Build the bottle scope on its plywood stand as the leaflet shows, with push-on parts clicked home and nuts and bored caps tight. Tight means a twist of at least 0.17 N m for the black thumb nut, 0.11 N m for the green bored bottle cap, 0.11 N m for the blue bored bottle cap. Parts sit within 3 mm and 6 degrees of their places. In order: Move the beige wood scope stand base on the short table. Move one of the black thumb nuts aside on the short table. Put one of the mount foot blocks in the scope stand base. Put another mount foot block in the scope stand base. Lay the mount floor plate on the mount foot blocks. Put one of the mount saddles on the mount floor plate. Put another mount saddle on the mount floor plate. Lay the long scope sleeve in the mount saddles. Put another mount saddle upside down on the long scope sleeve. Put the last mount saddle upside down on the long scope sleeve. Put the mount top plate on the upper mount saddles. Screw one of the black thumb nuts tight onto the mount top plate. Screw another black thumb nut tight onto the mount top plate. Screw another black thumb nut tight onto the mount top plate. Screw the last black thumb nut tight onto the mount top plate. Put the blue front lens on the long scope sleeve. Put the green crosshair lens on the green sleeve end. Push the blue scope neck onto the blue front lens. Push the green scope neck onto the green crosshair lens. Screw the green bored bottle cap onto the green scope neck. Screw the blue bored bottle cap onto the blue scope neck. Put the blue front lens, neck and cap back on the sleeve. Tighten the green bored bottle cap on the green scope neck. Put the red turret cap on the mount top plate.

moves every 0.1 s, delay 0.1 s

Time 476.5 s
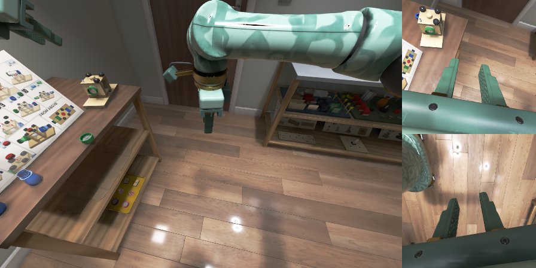C547 R502577330500600501494499600031e569520303 L409532358503571571600504491031e369536274 E503548

B501527508
B502537510
B502545512
B502551514
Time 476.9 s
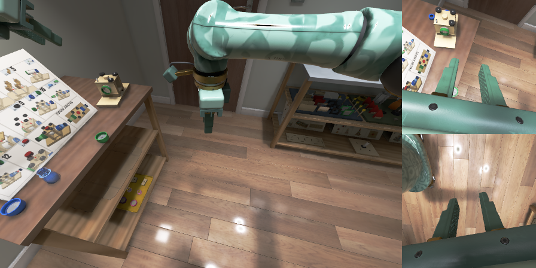C547 R502577330500600501493499600031e569520303 L409532358503571571600504491031e369536274 E503548

B502554515
B502554515
B502551514
B502546512
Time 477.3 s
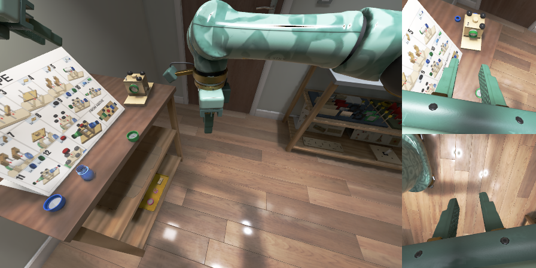C547 R502577330500600501494500600031e573520302 L409533359504571571600504491031e373536274 E503548

B502538510
B501528508
B501517505
hold
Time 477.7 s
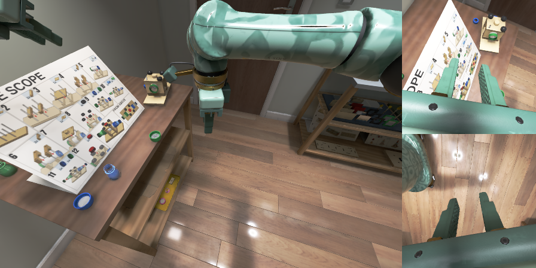C547 R503577330501600500494500600031e572520303 L409533359504571570600503491031e371536274 E503548

hold
hold
hold
hold
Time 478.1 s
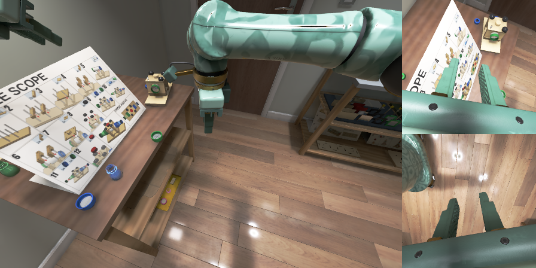C547 R502576330500600501494499600031e570520303 L409532359504571571600504491031e370536274 E503548

hold
hold
hold
hold
B500502501
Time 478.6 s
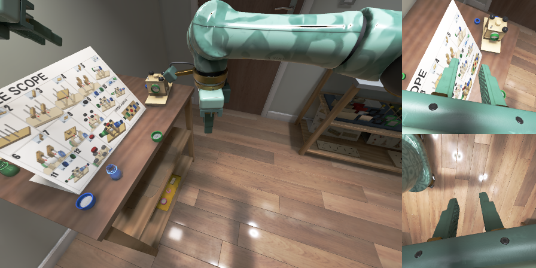C547 R502577330500600501494499600031e570520303 L409533359504571571600504491031e370536274 E503548

B500511503
B500524507
B501535511
B501540514
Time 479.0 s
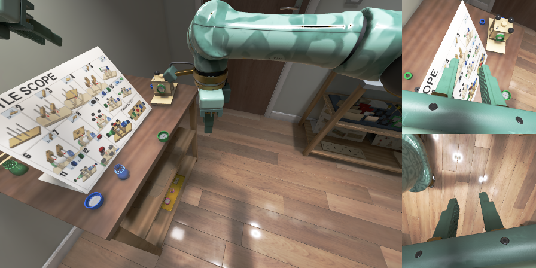C547 R502576330500600501493499600031e570521303 L409532358503571571600504491031e370536274 E503548

B500539513
B500531510
B501519506
hold
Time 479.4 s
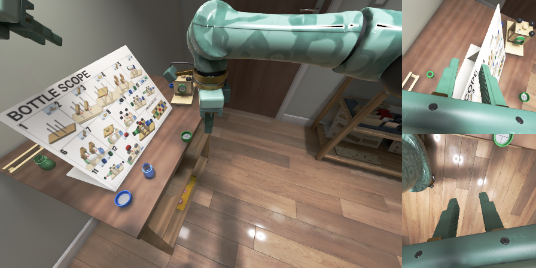C547 R503576330501600501494499600031e572521303 L409533359504571571600503491031e372536274 E503548

hold
hold
hold
hold
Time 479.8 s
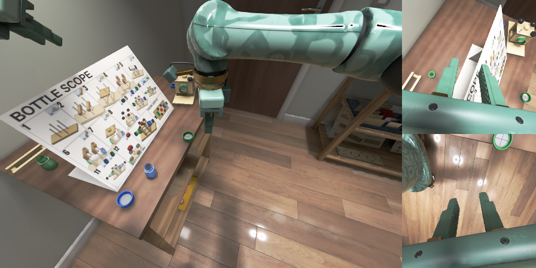C547 R502576330500600501494499600031e570520303 L409532359504571571600504491031e370536274 E503548

hold
hold
hold
hold
L495506502498497498500
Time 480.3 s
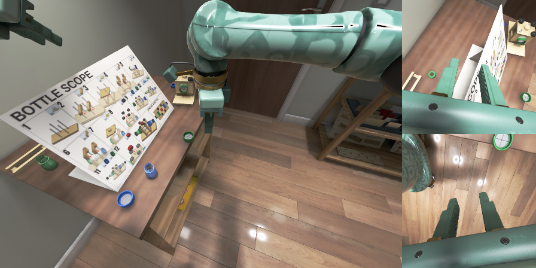C547 R502577330500600501494499600031e570520303 L409533359504571571600504491031e370536274 E503548

L488516506494493495500
L478529512489488490500
L471540516486483486505
L469545516484479485500
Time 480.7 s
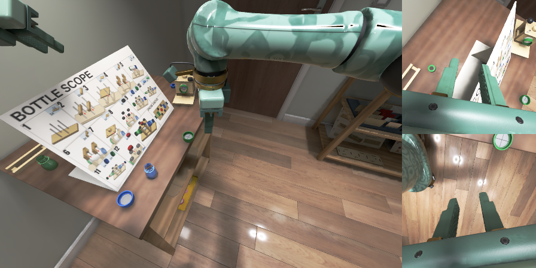C547 R502577330500600501494499600031e570521303 L402542363503579562600493505031e370538275 E503548

L468547513482476485511
L471546506481474486500
L475544498481473488500
L481542486481473490500
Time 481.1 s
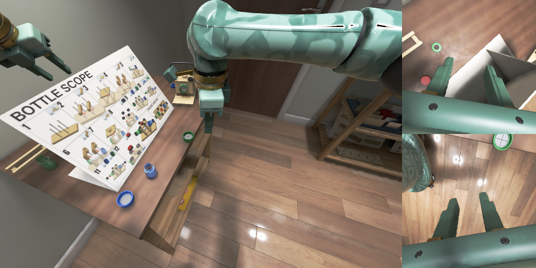C547 R502577330500600501494499600031e570520303 L390560367503591542590479539046e373540279 E503548

L485542475481472492500
L487543465482472495500
L489545459482472497500
L491545457482473498500
